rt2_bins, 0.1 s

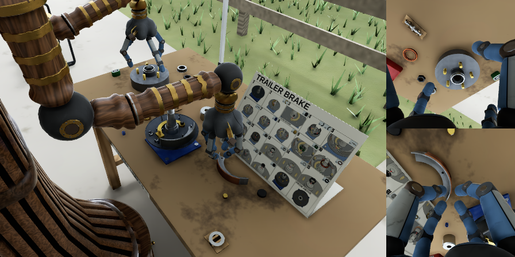R 502 -301 96, -1 0 -100, -28 96 0, 29, tips 0 -24 179, 25 0 179, 0 24 179, -25 0 179. L 526 232 197, 0 0 -100, -100 1 0, 113, tips 0 66 179, 146 0 158, 0 -66 179, -144 0 159. Base. Camera 22 -794 797, 45 60 -66, 81 -59 0

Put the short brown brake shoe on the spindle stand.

0 128 128 123 128 129 133 217 128 128 128 128 128 128 128 128 128 128 128 128 128 128 128 128 128 128 107 128 128 128 128 128 128 128 128 128 128 128 128 128 128 128
